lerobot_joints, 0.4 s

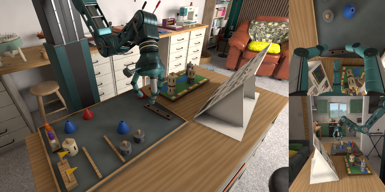R joints 12 33 91 -20 -89 -154, 574 -144 155, 0 0 -100, -73 69 0, 50, tips 0 -33 152, 29 17 152, -29 17 152. Torso joints 720. Base. Camera 829 -547 470, -47 68 -56, 83 56 -2
{"j1.pos": 12.1, "j2.pos": 33.4, "j3.pos": 90.7, "j4.pos": -19.5, "j5.pos": -88.8, "j6.pos": -154.5, "grip.pos": 34, "thumb_x.pos": 0.0, "thumb_y.pos": -33.1, "thumb_z.pos": 152.3, "index_x.pos": 28.7, "index_y.pos": 16.6, "index_z.pos": 152.2, "middle_x.pos": -28.7, "middle_y.pos": 16.6, "middle_z.pos": 152.1, "t1.pos": 720.2, "forward.pos": 0.0, "left.pos": 0.0, "turn_left.pos": 0.0}

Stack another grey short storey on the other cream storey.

{"j1.pos": 21.2, "j2.pos": 36.2, "j3.pos": 74.4, "j4.pos": -16.1, "j5.pos": -73.7, "j6.pos": -156.7, "grip.pos": 34, "thumb_x.pos": 0.0, "thumb_y.pos": -32.7, "thumb_z.pos": 152.3, "index_x.pos": 28.7, "index_y.pos": 16.7, "index_z.pos": 152.1, "middle_x.pos": -28.8, "middle_y.pos": 16.5, "middle_z.pos": 152.0, "t1.pos": 720.2, "forward.pos": 0.0, "left.pos": 0.0, "turn_left.pos": 0.0}
